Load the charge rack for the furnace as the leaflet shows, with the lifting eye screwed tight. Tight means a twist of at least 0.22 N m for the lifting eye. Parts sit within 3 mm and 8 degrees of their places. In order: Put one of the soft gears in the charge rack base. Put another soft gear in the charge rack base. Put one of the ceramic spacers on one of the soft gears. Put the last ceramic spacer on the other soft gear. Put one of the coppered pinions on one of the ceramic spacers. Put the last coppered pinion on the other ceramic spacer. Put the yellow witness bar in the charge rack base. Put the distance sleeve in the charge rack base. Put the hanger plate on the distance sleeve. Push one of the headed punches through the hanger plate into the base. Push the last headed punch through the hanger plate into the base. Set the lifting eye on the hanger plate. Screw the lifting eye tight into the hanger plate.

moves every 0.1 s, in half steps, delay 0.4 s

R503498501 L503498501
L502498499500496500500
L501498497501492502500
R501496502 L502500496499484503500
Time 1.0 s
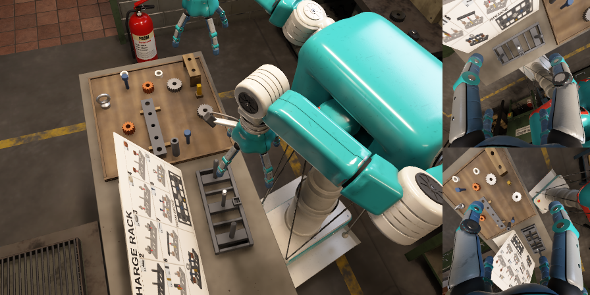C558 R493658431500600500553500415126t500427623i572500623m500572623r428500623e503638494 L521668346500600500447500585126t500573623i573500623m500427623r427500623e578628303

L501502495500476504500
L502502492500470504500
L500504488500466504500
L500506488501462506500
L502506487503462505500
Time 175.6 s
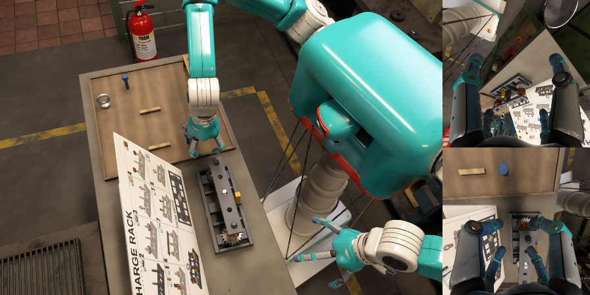C558 R494712386500600499586500449049t500468622i530500621m500530621r470500621e497625451 L566705306466592520520528406126t500573623i573500623m500427623r427500623e647630268

R470526552t500502501i499500501m500499501r501500501
R482538533t500506499i491500498m500491498r509500498
R493542516t500503500i497500500m500497500r503500500
R499536505t500505499i493500498m500493498r507500498
R501526502t500512496i484500494m500483494r517500494
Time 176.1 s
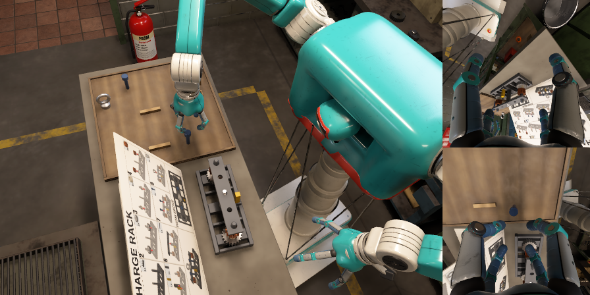C558 R485714404500600499586500449051t500468623i531500623m500532623r468500623e497627466 L567705306466592520520528406126t500573623i573500623m500427623r427500623e647630268

R501518502t500503499i496500499m500496499r504500499
R501514502t500497501i505500502m500505502r495500502
R501508502t500494503
R501504502
hold
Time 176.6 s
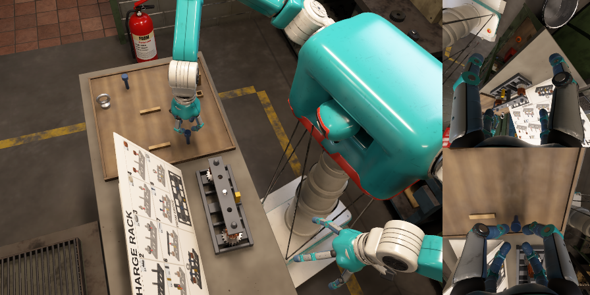C558 R483724407500600499586500449025t500479620i517500619m500517619r483500619e495632467 L566705306466592520520528406126t500573623i573500623m500427623r427500623e647630268

hold
hold
R502502499500502500500t500501500i499500500m500499500r501500500
R501508497i500500501m500499500r501500500
R502516499t500505498i495500498m500494498r506500498
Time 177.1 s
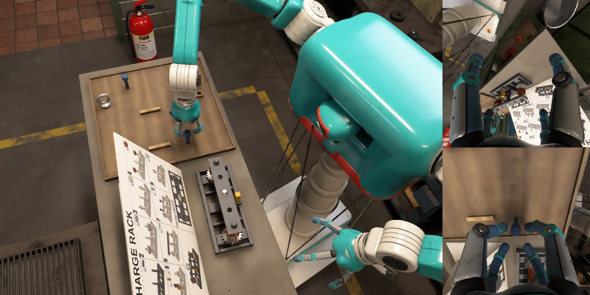C558 R483726407500600500586500449040t500473623i527500623m500527623r473500623e494633467 L566705306466592520520528406126t500573623i573500623m500427623r427500623e647630268

R503522501502500499500t500502500i498500500m500498500r502500500
R503524501t500504499i494500498m500495499r505500499
R500522500t500500501i500500501m500500501r500500501
R500518500t500503499i496500499m500496499r504500499
R501510502t500499501i501500501m500501501r498500501
R501502502
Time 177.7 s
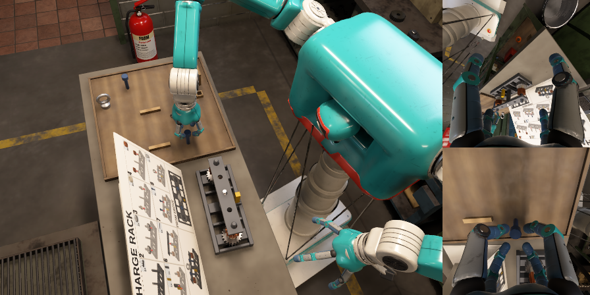C558 R483731407500600500585500448034t500477623i524500622m500523622r477500622e493635464 L566705306466592520520528406126t500573623i573500623m500427623r427500623e647630268

Ri502500501m500502501
Rt500499500
Rm500501500
R500496500t500501500i499500500m500499500r501500500
R499496498t500505498i494500498m500494498r506500498
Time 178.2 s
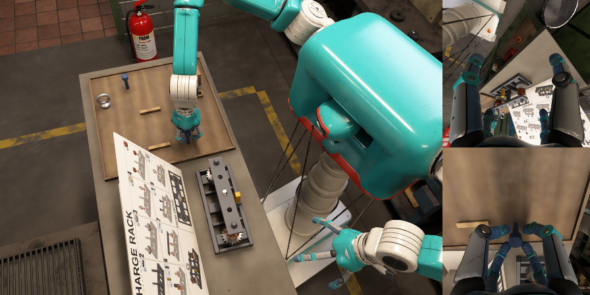C558 R483735407500600500585500448033t500477623i523500623m500523623r476500623e492637463 L566705306466592520520528406126t500573623i573500623m500427623r427500623e647630268

R501494497t500502500i498500500m500499500r502500500
R501494497t500504499i494500498m500494498r506500498
Rt500499501i502500501m500502501r499500501
Ri502500501
Rt500503500i498500501m500498501r502500501
Rt500505500r504500500
Ri495500500m500495500r505500500
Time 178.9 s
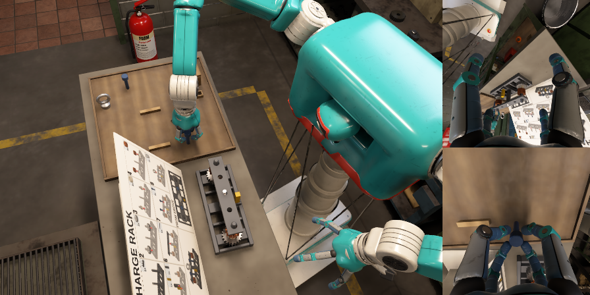C558 R483735406500600500585500448027t500480623i520500622m500520622r480500622e492637463 L566705306466592520520528406126t500573623i573500623m500427623r427500623e647630268

Rt500504500i495500500m500495500r505500500
Rt500505500i495500500m500495500r505500500
Rt500501500i499500500m500499500r501500500
Rt500505497i492500496m500491496r508500496
Rt500510494i484500491m500484491r515500491
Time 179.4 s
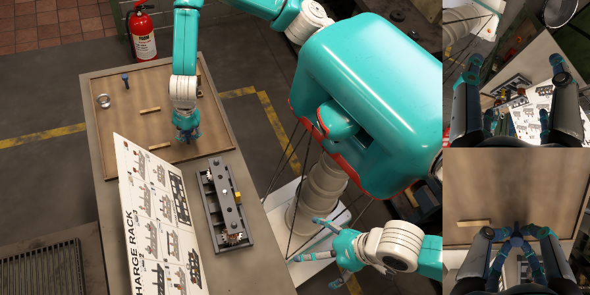C558 R483735406500600500585500448021t500483623i518500623m500518623r483500623e492637463 L566705306466592520520528406126t500573623i573500623m500427623r427500623e647630268

Rt500514492i480500488m500479488r520500488
R501494502t500513493m500480489
R503482501m500481489r518500490
R502466499
R501450497
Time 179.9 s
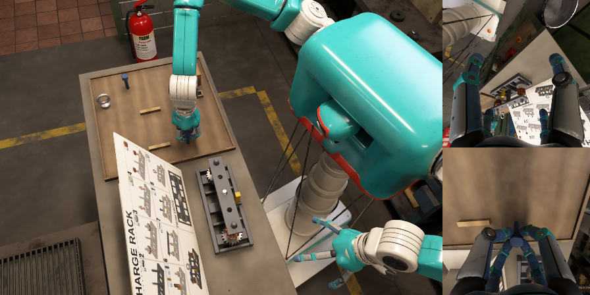C558 R483735406500600500585500448017t500485623i516500623m500516623r485500623e492637463 L566705306466592520520528406126t500573623i573500623m500427623r427500623e647630268

R501436495e514468513
R508424486
R517420474500498500500
R529428458
R539438447
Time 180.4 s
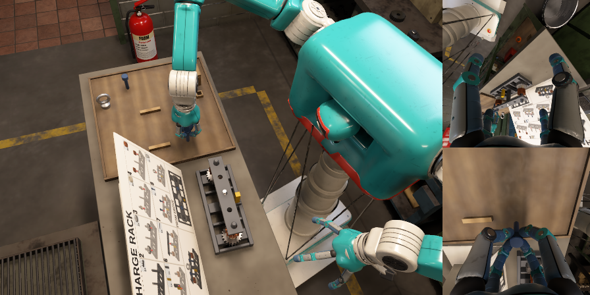C558 R483729406500600500585500448016t500486623i515500623m500515623r486500622e493634465 L566705306466592520520528406126t500573623i573500623m500427623r427500623e647630268

R543444443
R544448440
R540458433e514474441
R538470425
R535484417
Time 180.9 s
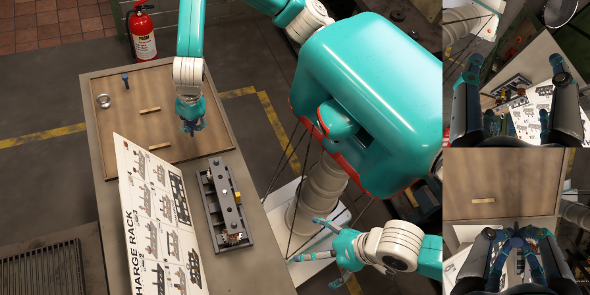C558 R489709396500600500586500449016t500486623i515500623m500515623r486500622e498624460 L566705306466592520520528406126t500573623i573500623m500427623r427500623e647630268

R533494414
R533498416
R535496417
R535494417498500501500
R534494418
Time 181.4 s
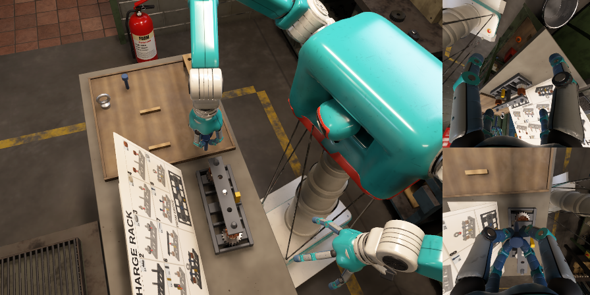C558 R498702378500600500586500449016t500486623i515500623m500515623r486500622e500621445 L567705306466592520520528406126t500573623i573500623m500427623r427500623e647630268

R531496422
R530502427
R527506438
R524508449
R515512466
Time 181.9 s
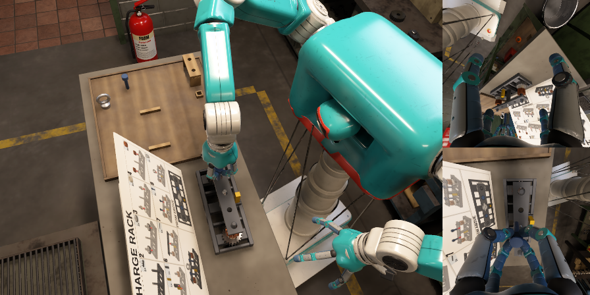C558 R507702355500600500586500449016t500486623i515500623m500515623r486500622e505624423 L566705306466592520520528406126t500573623i573500623m500427623r427500623e647630268

R510518481
R505516493
R503510498
R503504501
hold
